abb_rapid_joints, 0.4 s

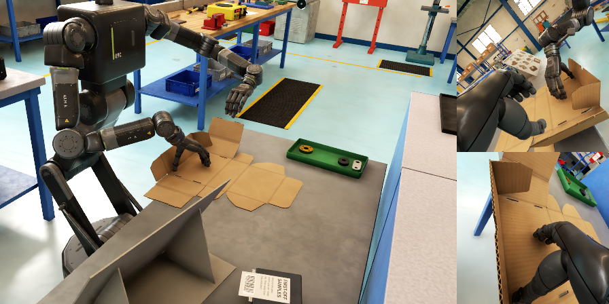R joints 11 20 -38 108 31 -64 -13, 364 -28 15, 3 3 -100, 58 81 4, 96, tips 15 -14 122, 21 105 124, 4 107 125, -13 107 122, -28 104 102. L joints 46 57 -60 84 139 -65 -92, 420 201 158, 0 -52 -85, 0 85 -52, 50, tips 15 -18 124, 21 -82 126, 4 -84 125, -12 -82 121, -27 -84 109. Torso joints 377. Base. Camera 983 -1222 776, -33 83 -46, 91 40 8
T_ROB_R: MoveAbsJ [11.1,20.0,-38.3,107.7,30.8,-64.4,-12.7], vmax, fine, tool0;
T_ROB_R: g_MoveTo 96.0;
T_ROB_R: Set_thumb [15.5,-13.5,121.9];
T_ROB_R: Set_index [21.0,105.4,124.0];
T_ROB_R: Set_middle [4.1,107.0,125.4];
T_ROB_R: Set_ring [-12.5,106.7,121.6];
T_ROB_R: Set_little [-28.1,104.4,102.2];
T_ROB_L: MoveAbsJ [46.1,56.8,-59.5,83.8,138.9,-65.5,-91.6], vmax, fine, tool0;
T_ROB_L: g_MoveTo 50.3;
T_ROB_L: Set_thumb [15.3,-17.8,124.2];
T_ROB_L: Set_index [20.6,-82.0,125.5];
T_ROB_L: Set_middle [4.0,-84.0,125.2];
T_ROB_L: Set_ring [-12.4,-81.8,121.2];
T_ROB_L: Set_little [-27.4,-83.6,109.4];
Set_torso [377.1];
Set_base [0.0,0.0,0.0];

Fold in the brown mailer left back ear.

T_ROB_R: MoveAbsJ [10.6,20.1,-38.6,106.1,31.3,-62.7,-13.8], vmax, fine, tool0;
T_ROB_R: g_MoveTo 90.0;
T_ROB_R: Set_thumb [13.4,-7.5,122.9];
T_ROB_R: Set_middle [4.1,108.3,125.8];
T_ROB_R: Set_ring [-12.6,106.7,121.6];
T_ROB_R: Set_little [-28.2,104.3,102.2];
T_ROB_L: MoveAbsJ [50.5,40.4,-59.5,56.1,135.0,-74.2,-99.2], vmax, fine, tool0;
T_ROB_L: g_MoveTo 41.7;
T_ROB_L: Set_thumb [15.8,-26.0,123.1];
T_ROB_L: Set_index [20.6,-73.9,125.0];
T_ROB_L: Set_middle [4.0,-78.4,125.1];
T_ROB_L: Set_ring [-12.4,-77.8,121.2];
T_ROB_L: Set_little [-27.4,-80.2,109.4];
Set_torso [376.2];
Set_base [0.0,0.1,0.0];
